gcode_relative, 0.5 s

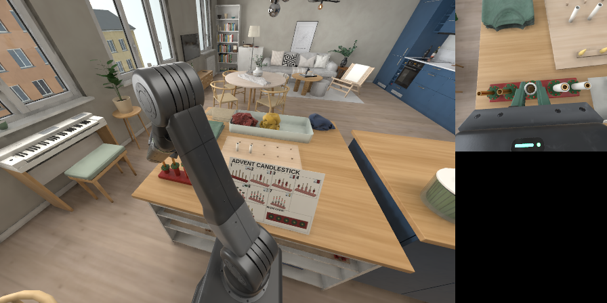R 450 411 212, 53 -1 -85, 0 -100 1, 20. Base. Head 15 40. Camera -87 24 755, 74 19 -64, 25 -97 0

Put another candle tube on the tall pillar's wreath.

G91 G1 X0.5 Y0.0 Z-8.9 A0.3 B0.1 C0.0 S40.2
